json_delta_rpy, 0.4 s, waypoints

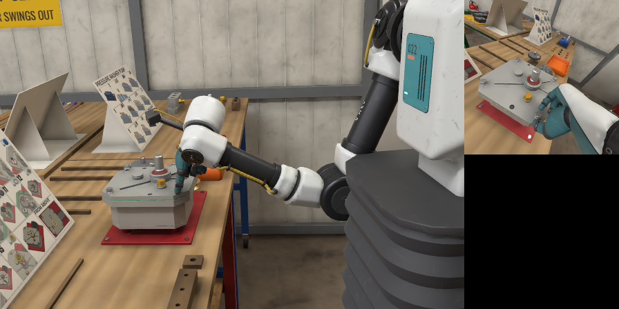R 453 -343 1018, 30 -2 -95, -7 -100 0, 12, tips 15 28 124, 15 66 125, 6 44 74, -10 40 66, -21 39 59. Base. Camera 414 702 1442, -8 -94 -32, -99 10 -4

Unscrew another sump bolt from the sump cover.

{"arm": {"position": {"x": -0.7, "y": 0.3, "z": 0.5}, "rotation": {"roll": 0.3, "pitch": 0.2, "yaw": -0.1}, "grip": 0.07, "thumb": {"thumb_x": 0.0, "thumb_y": 5.0, "thumb_z": 0.0}, "index": {"index_x": 0.0, "index_y": -5.0, "index_z": 0.0}, "middle": {"middle_x": -0.4, "middle_y": 0.2, "middle_z": -0.4}, "ring": {"ring_x": -0.1, "ring_y": 0.7, "ring_z": -0.9}, "little": {"little_x": -0.4, "little_y": 0.3, "little_z": -0.1}}}
